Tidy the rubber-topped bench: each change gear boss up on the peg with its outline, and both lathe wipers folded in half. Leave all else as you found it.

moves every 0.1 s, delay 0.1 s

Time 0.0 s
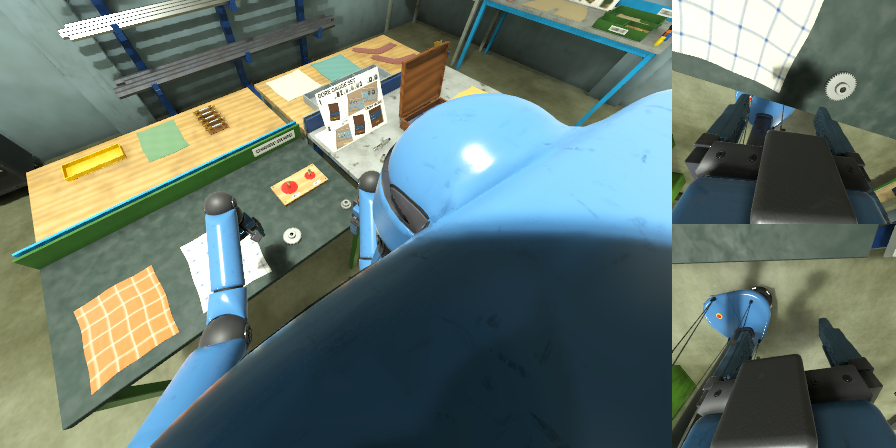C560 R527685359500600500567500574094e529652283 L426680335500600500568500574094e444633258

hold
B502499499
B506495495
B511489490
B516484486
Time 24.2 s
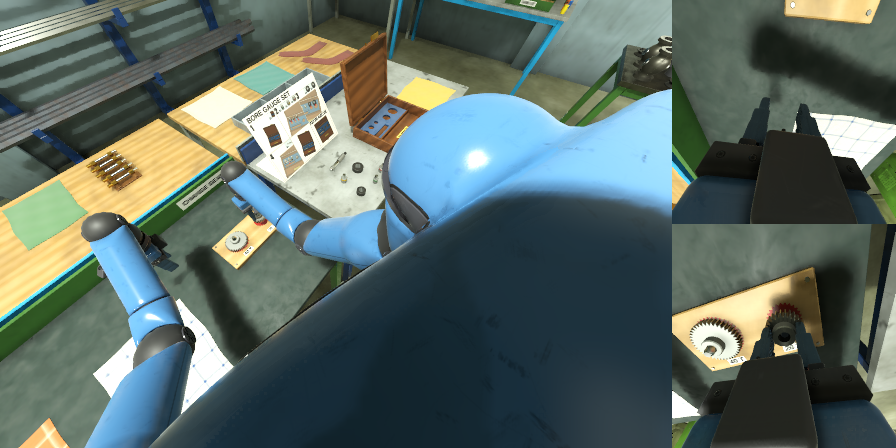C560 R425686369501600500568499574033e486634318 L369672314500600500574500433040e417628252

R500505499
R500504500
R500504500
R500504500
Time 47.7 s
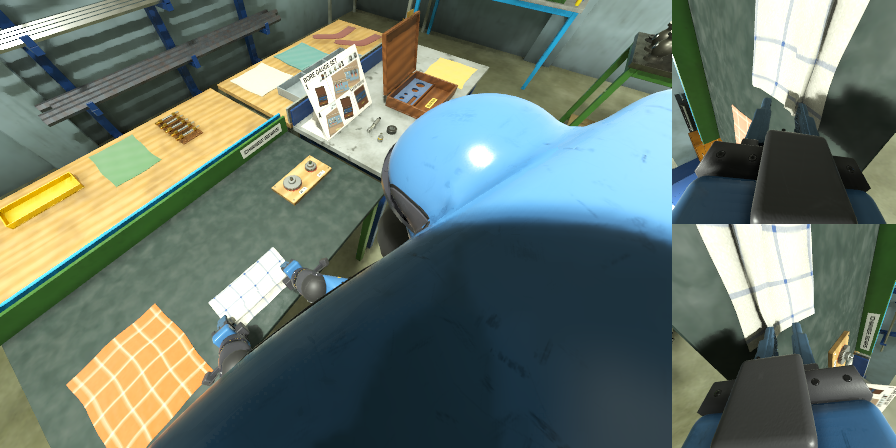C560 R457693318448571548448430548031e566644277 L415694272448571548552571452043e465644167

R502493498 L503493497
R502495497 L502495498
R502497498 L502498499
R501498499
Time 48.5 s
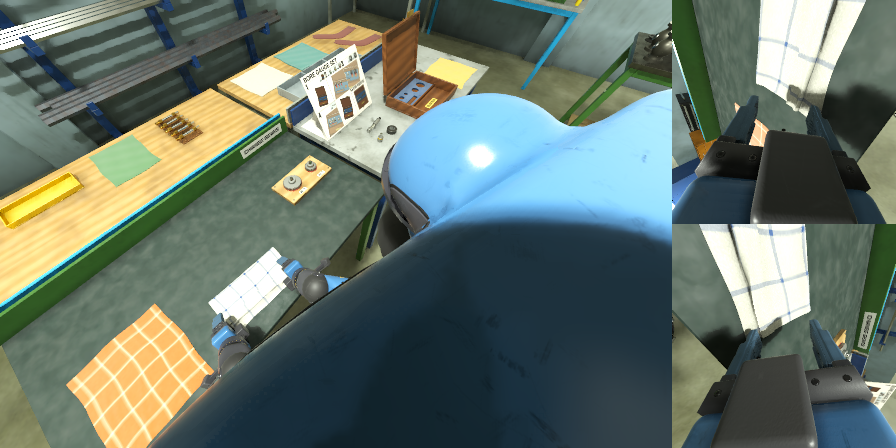C560 R459689316448571548448430548070e568643278 L417690271448571548552571452070e465643165

R498500501493500492460 L497500503493500492460
R497501502492500491500 L497501504492500491500
R497502502491500490460 L497501505491500490460
R496502502490500489500 L497501505490500490469
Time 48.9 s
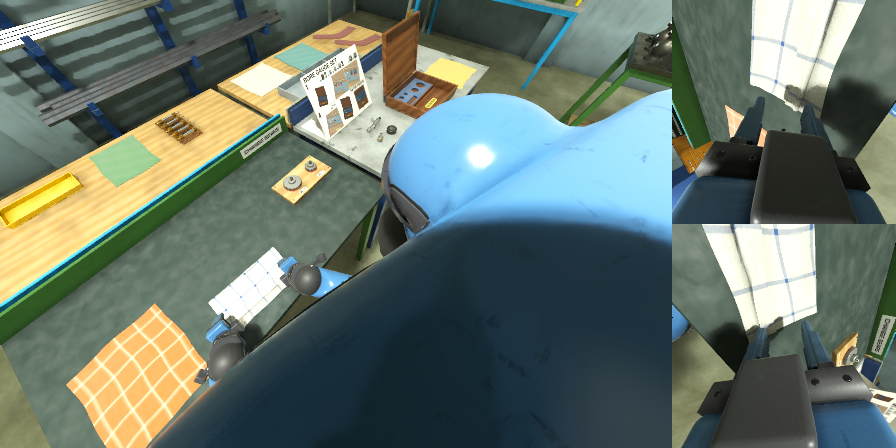C560 R458690317457581540441441555040e561646276 L416690272457581540559559445046e466646173

R495503502490500489500 L497503506489500489500
R495504502490499488500 L497504506489500488500
R496505502489500488500 L496505506490500488500
R495506502489500489500 L495506506489500489500
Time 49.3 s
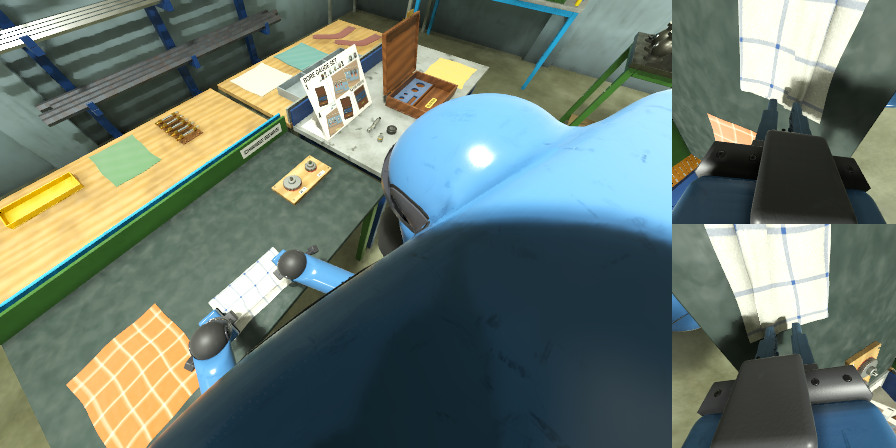C560 R456691318472592526432461562016e547650277 L414692274471592526567539437015e463650187

R496507502490500489500 L495507506489499489500
R496506502490500489500 L496507505490499489500
R496506501491500490500 L497506504491500490500
R497506500492500490500 L497505504492500491500
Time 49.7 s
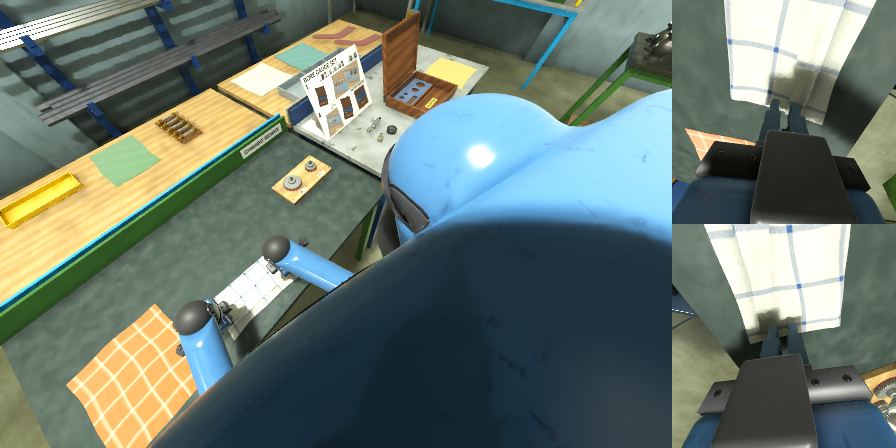C560 R454694319488599511427484567014e533652281 L412695277488599511573516433015e457652202

R498505501492500491500 L498504503492500492500
R499503502493500493500 L500503503493500493500
hold
R501500500499500499500 L500500500499500499500
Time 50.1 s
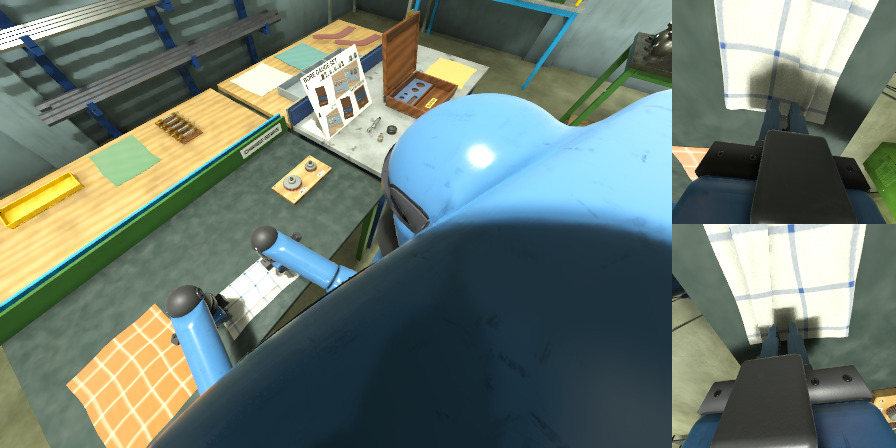C560 R453696319501600499426502567014e523652286 L412697278501600499574499432015e451652211

R501500499
hold
hold
hold
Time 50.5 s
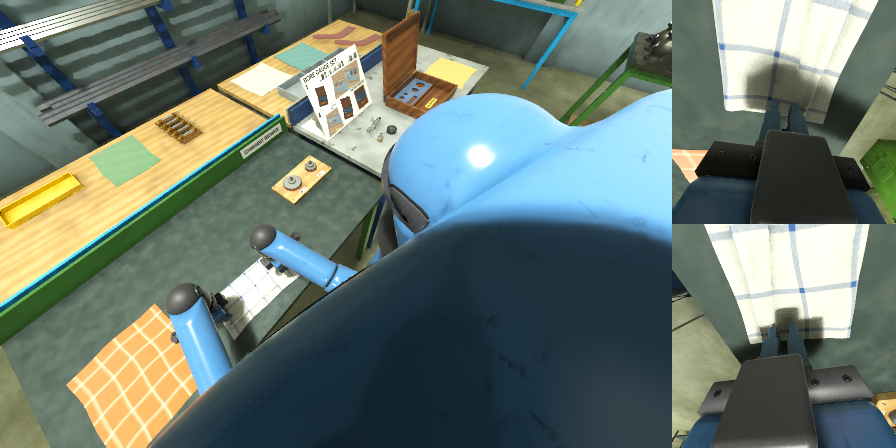C560 R453696319502600498426503567014e522652286 L412697278502600498574497432015e451652212

hold
R499500500
hold
R500500500
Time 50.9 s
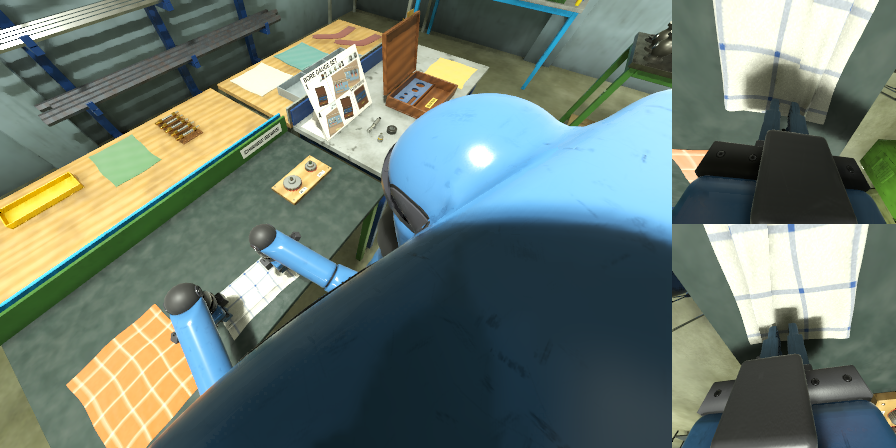C560 R453696319502600498426503567014e522652286 L412697278502600498574497432015e451652212

hold
hold
R501500500
R502501499 L501500499
R502501498 L502501499
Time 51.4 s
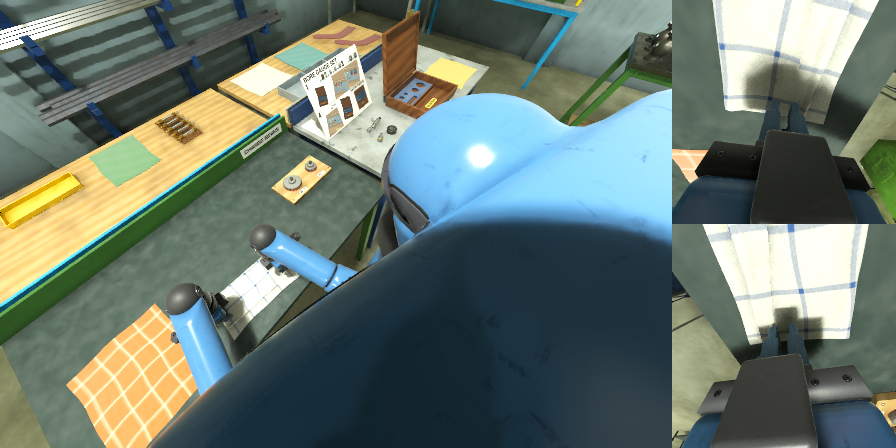C560 R453697319502600498426503567014e522652286 L412697278502600498574498432015e451652212

hold
R500501499 L500501499
R500501500
R500501500 L500501500
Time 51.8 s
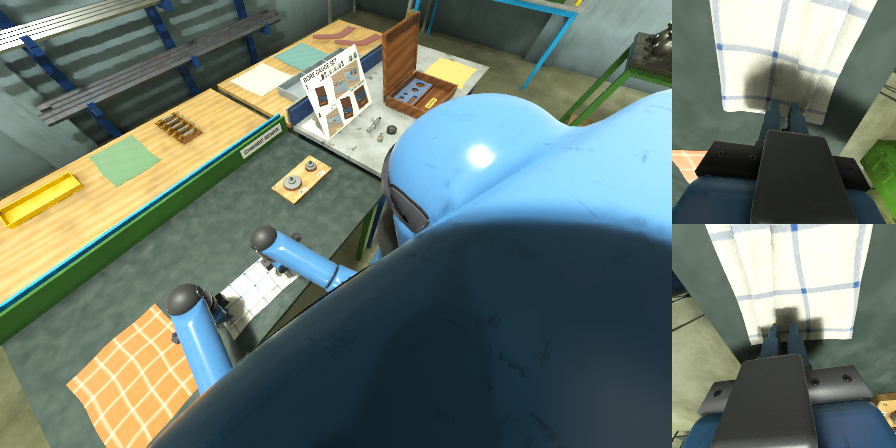C560 R453697319502600498426503567014e523652286 L412697278501600498574498432015e451652212

R500501500
R501501500500500500507 L501501500500500500507
R502501499 L501501499
R502501498500500500514 L502501498500500500514
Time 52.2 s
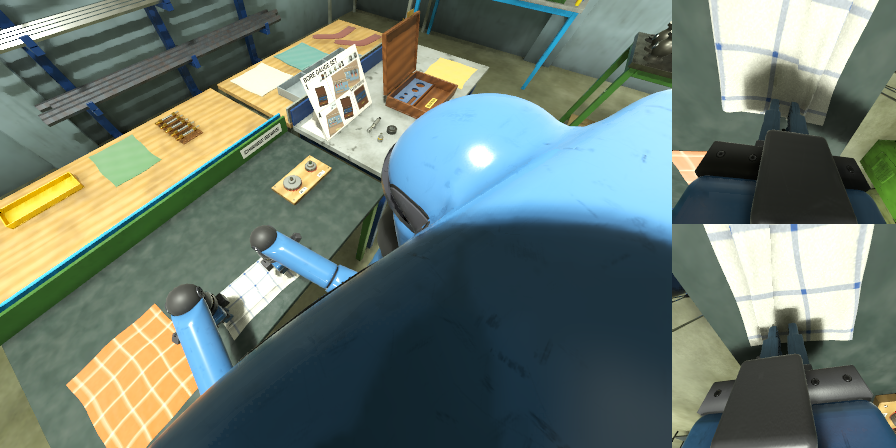C560 R453698319502600498426503567014e523652286 L412698278502600498574498432015e451652211

R502501497 L503501498
R503500497500500500517 L503501497500500500507
R503500498 L503501497
R503501498500500500507 L503501498500500500507
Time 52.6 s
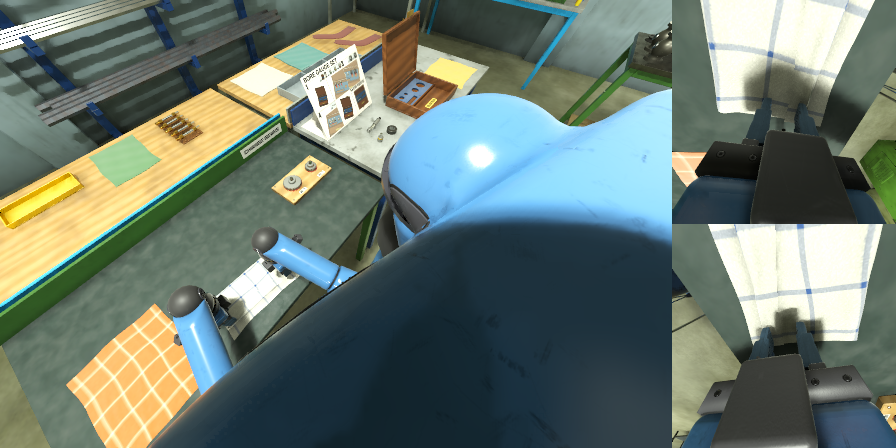C560 R454698318502600498426503567035e524652285 L413698277502600498574497432036e452652210

R503501497 L503500498
R503501497500500500507 L503500497500500500507
R503501497 L503501497
R503501497 L502501497
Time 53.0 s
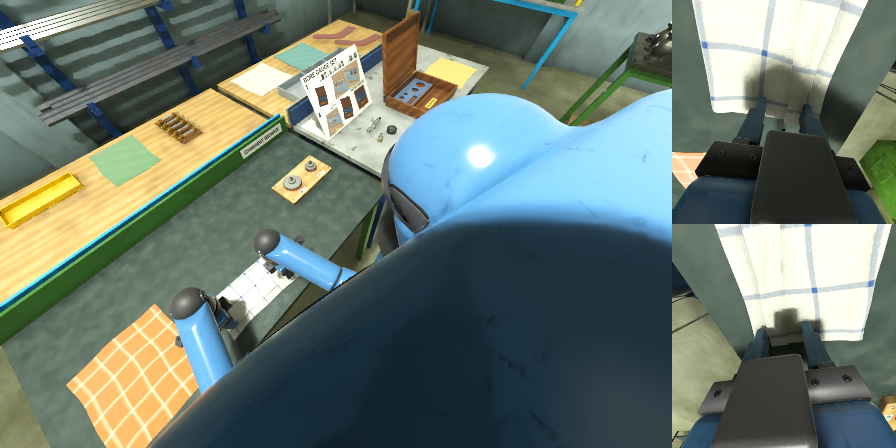C560 R456699317502600498426503567049e526652284 L414699276502600498574497432050e453652209

R502501498 L502501498
hold
hold
L500500500
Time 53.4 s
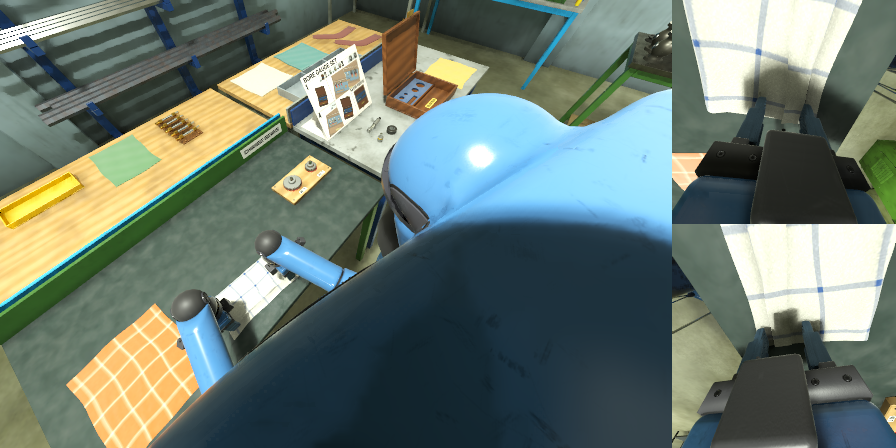C560 R457699316502600498426503567049e527652284 L415699275502600498574497432050e454652208

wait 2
R500497500 L500497500
R500494500500500500465 L500494500501500499465
R498494501 L499494501
R496496502 L498496501500500500500
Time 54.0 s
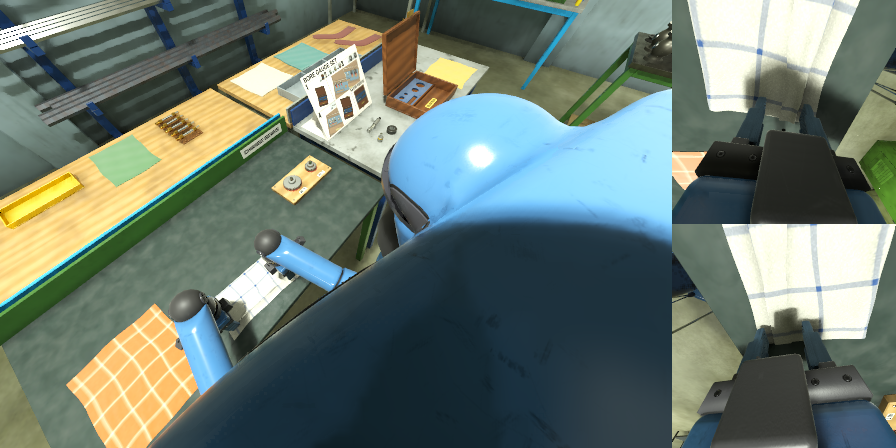C560 R456697316502600498426503567049e527652284 L415698275502600499574497432050e453652208

R496498504 L497497501
R496499505 L497499501
R496500505 L498500501
R496500504 L499500501
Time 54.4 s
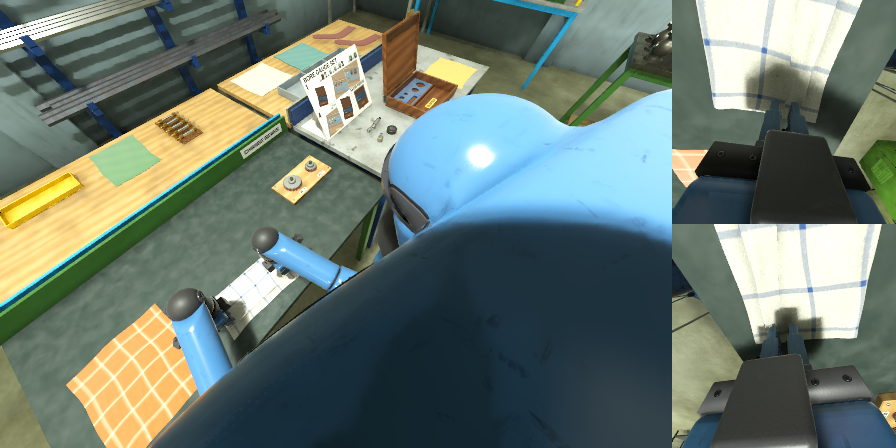C560 R455697318502600498426503567014e525652285 L414697276502600499574497432015e453652209

R498500502 L499500500
R500501501
R501502500 L500502500
R502503499 L500503500
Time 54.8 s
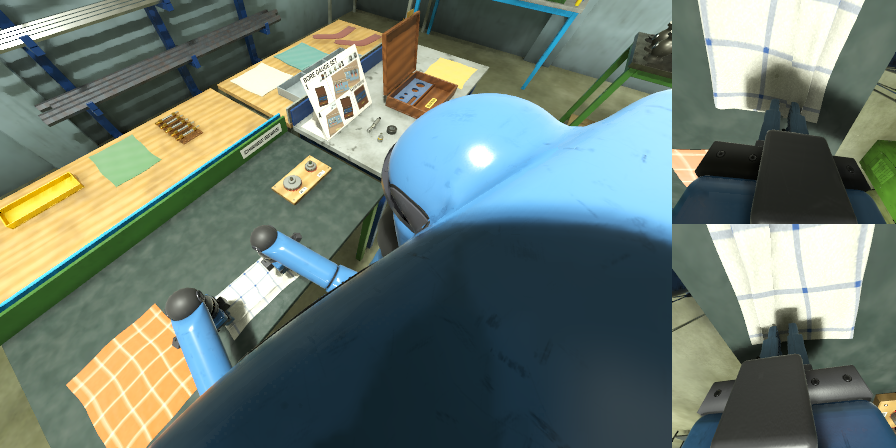C560 R454697319502600498426503567014e523652286 L414697276502600499574497432015e453652209

R501504499 L500503500
R500504500 L501504500
R500504501 L501504500
R501503501 L500503500
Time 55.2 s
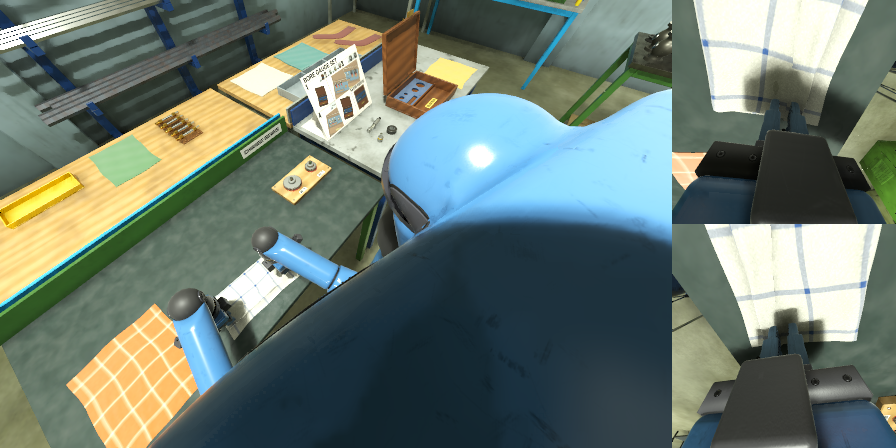C560 R454699318502600498426503567014e524652286 L414699276502600498574497432015e453652209

hold
R500500500
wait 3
R500501500 L500500500
L500501500
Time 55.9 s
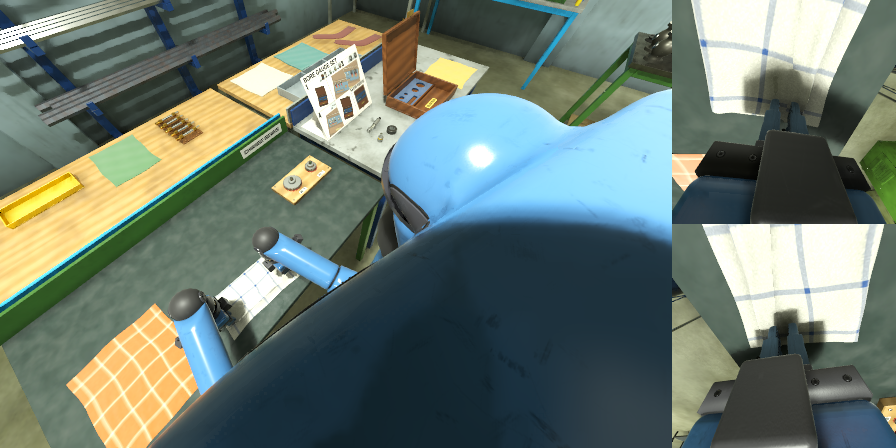C560 R454700319502600498426503567014e524652286 L414700276502600499574497432015e453652209

R500501500 L500502500
R500502500
L500501500
R500501500 L500502500
hold
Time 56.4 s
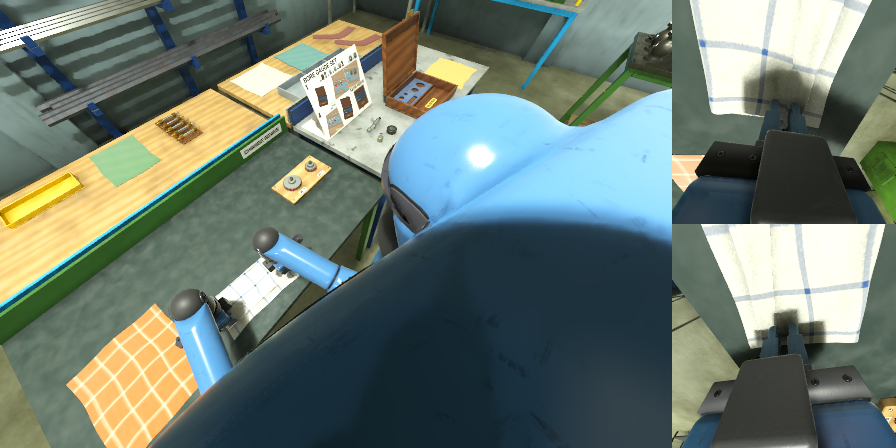C560 R454700319502600498426503567015e524652286 L414700276502600499574498432015e453652209

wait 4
R500501499500500500507 L500501499500500500507
R501501499 L501501499
R502501498500500500514 L502501498500500500514
R503501497 L503501497
R504501497500500500521 L504501497500500500521
R504501497 L504500497
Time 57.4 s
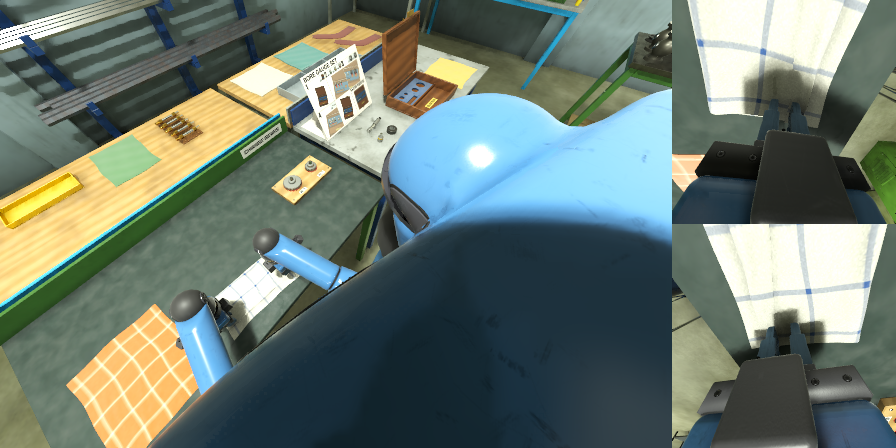C560 R455700318502600498426502567027e525652285 L414700275502600499574498432025e453652208

R504501497500500500508 L503500497500500500507
R504501497 L503501497
R503501497 L503501498
R503501497 L503501498
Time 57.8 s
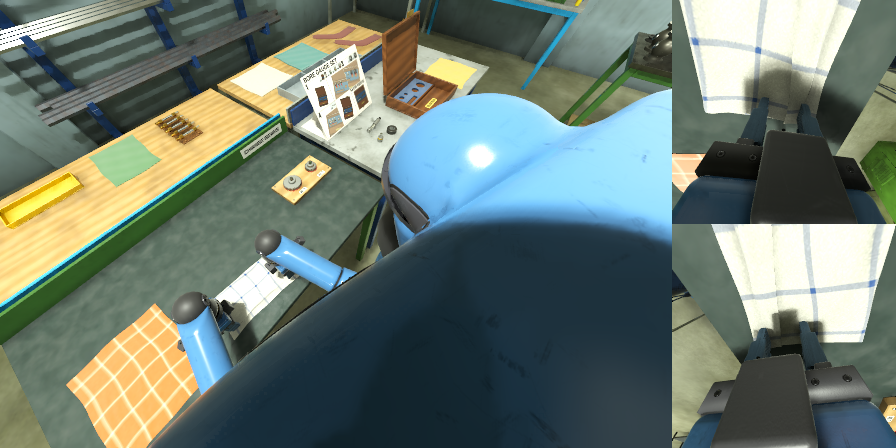C560 R456700317502600499426502567043e526652284 L416700274501600499574498432043e454652207

hold
hold
hold
R501499499 L501500499
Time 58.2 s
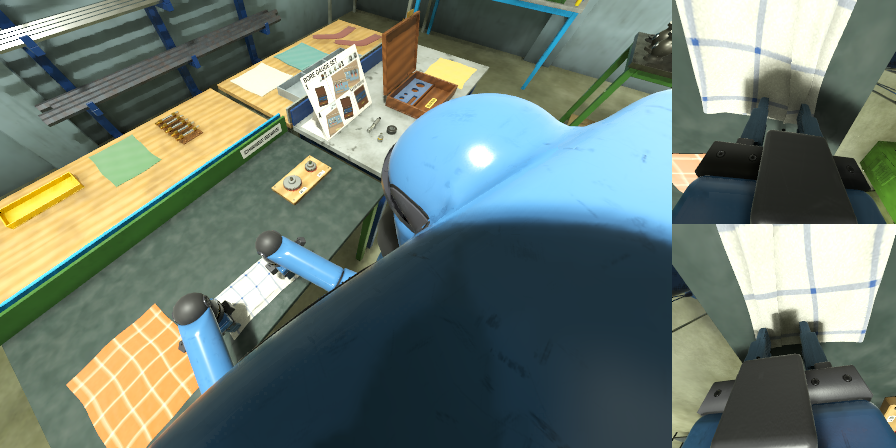C560 R457700316502600499426502567043e527652284 L416700274501600499574498432043e455652206

R502498499 L501499498
R503499497 L502499497
R504499496 L504499496
R505499495 L505500496
